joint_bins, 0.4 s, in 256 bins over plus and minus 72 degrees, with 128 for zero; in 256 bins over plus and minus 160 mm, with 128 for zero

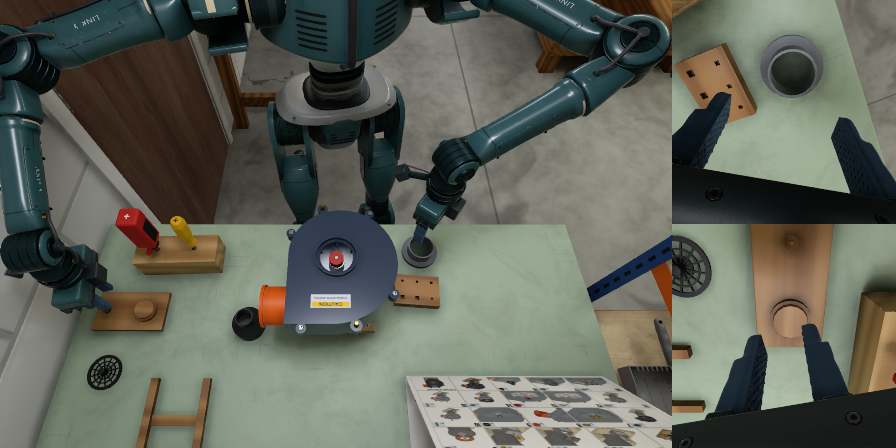R joints 68 80 -96 80 -89 63 -92, 382 -554 896, 0 0 -100, -100 -2 0, 29. L joints 88 37 -115 115 -103 67 -59, 370 131 923, 0 0 -100, -64 77 0, 79. Torso joints 495. Base. Camera 729 -144 1635, -49 10 -87, 20 98 -1

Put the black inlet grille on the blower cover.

128 128 128 128 128 128 128 67 128 128 128 128 128 128 128 184 128 124 92 141
